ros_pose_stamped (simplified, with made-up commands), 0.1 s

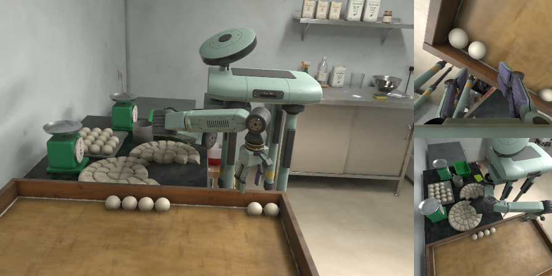R 52 430 130, 1 -13 -99, 84 54 -6, 64. Base. Camera 216 1521 717, -1 -93 -36, -100 -1 6
pose: {position: {x: 0.0516, y: 0.4296, z: 0.1302}, orientation: {x: 0.479, y: 0.875, z: -0.055, w: 0.036}}
gripper: {position: 0.0636}
base: {forward: 0.0000, left: 0.0000, turn_left: 0.000}

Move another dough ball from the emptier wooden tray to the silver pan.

pose: {position: {x: 0.0317, y: 0.4419, z: 0.1151}, orientation: {x: 0.479, y: 0.876, z: -0.052, w: 0.028}}
